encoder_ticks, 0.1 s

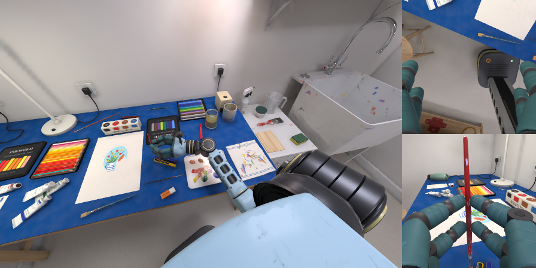R joints -7 1 2 108 84 -57 13, 496 -69 158, 58 81 0, 81 -58 0, 3, tips 19 -11 131, 19 9 131, -19 10 131, -19 -10 131. L joints 119 57 -90 86 105 -115 123, 465 328 404, 0 0 -100, 0 -100 0, 112, tips 19 66 131, 19 -66 131, -19 -66 131, -19 66 131. Torso joints 656. Base. Head -34 49. Camera 117 -43 613, 54 -37 -75, -56 -83 0
1963,2054,2071,3280,3005,1401,2191,3,19,-11,131,19,9,131,-19,10,131,-19,-10,131,3408,2699,1023,3032,3247,736,3444,112,19,66,131,19,-66,131,-19,-66,131,-19,66,131,656,0,0,2048,1658,2603

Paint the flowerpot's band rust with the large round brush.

2009,2039,2032,3239,2968,1421,2205,0,19,-9,130,19,4,129,-19,6,130,-19,-6,129,3407,2699,1023,3032,3248,736,3444,112,19,66,131,19,-66,131,-19,-66,131,-19,66,131,656,0,0,2048,1658,2603
